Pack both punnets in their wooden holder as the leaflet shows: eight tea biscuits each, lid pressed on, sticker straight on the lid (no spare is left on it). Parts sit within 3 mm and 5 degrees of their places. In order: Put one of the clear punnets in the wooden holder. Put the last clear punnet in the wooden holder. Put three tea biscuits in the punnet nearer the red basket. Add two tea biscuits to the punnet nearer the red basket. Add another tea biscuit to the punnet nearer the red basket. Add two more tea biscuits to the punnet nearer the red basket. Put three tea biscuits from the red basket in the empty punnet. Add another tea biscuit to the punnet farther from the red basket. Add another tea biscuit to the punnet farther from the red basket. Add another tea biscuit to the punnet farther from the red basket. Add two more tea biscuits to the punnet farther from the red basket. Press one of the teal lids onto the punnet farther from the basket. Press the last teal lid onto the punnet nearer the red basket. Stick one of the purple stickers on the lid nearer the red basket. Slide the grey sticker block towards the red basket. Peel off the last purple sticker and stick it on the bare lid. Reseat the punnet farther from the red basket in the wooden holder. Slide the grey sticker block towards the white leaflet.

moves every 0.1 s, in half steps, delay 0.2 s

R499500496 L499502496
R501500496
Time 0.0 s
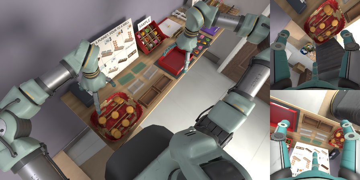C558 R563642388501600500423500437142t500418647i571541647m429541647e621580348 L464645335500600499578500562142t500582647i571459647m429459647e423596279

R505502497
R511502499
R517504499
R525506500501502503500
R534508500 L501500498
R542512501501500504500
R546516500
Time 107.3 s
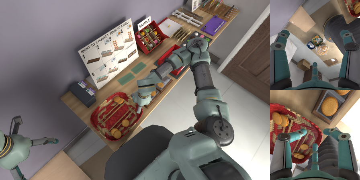C558 R511700346494599509575511435054t500465647i530517647m470517647e570621379 L416646272500600499578500562142t500582647i571459647m429459647e398603206

R434502412502500507500
R444508425
R458518442501500504500
R471530466
R482540484
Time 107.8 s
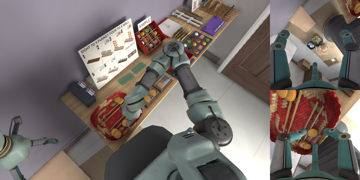C558 R498700329491599510575514435054t500465647i530517647m470517647e546624376 L415646272500600499578500562142t500582647i571459647m429459647e399603206

R491542495
R496536501
R500524500
hold
hold
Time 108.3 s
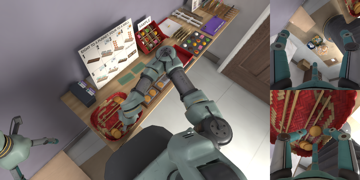C558 R495707327490599510575514435054t500465647i530517647m470517647e542629375 L416646272500600499578500562142t500582647i571459647m429459647e399603206

hold
hold
hold
R502502501
R504502501
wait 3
R502508501
R502514501
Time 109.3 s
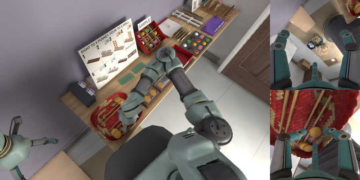C558 R495708327490599510575514435054t500465647i530517647m470517647e542630375 L416646272500600499578500562142t500582647i571459647m429459647e399603206

R502520501
R502524501
R502526501
R500526500
R503524499
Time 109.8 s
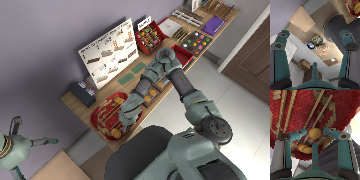C558 R495710328490599510575514435054t500465647i530517647m470517647e542632375 L416646272500600499578500562142t500582647i571459647m429459647e399603206

R503522499
R502516501
hold
hold
Rm499500500
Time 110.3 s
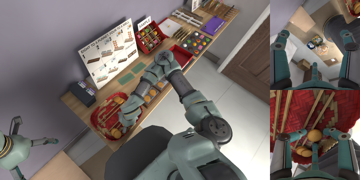C558 R495714328490599510575514435054t500465647i531517647m470517646e542635374 L416646272500600499578500562142t500582647i571459647m429459647e399603206

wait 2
Rt500505500i496498500m507496500
Ri492496500m508495500
Rt500505500i496498500m505497500
Rt500505500i496498500m504498500
Rt500505500i496498500
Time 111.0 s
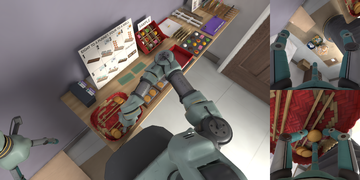C558 R495714328490599510575514435043t500470647i527515646m476514646e542635374 L416646272500600499578500562142t500582647i571459647m429459647e399603206

Rt500499500m499501501
Rt500502499i498499500m501499500
Rt500506498i495497498m506497498
Rt500508498i494497498m507496498
hold
Rt500506498
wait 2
R503504499
R503500499
R504498499
